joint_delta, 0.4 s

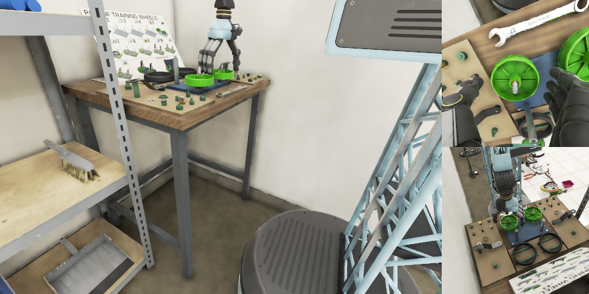R joints 35 38 11 115 -15 28 -77, 593 -251 873, 0 0 -100, 42 91 0, 132, tips 0 -79 176, 30 76 178, 0 76 178, -30 76 178. Torso joints 530. Base. Camera 146 586 1012, 40 -78 -49, -88 -48 3

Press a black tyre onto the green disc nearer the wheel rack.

R502448517492523560510502t500499500i500502500m500502500r500502500
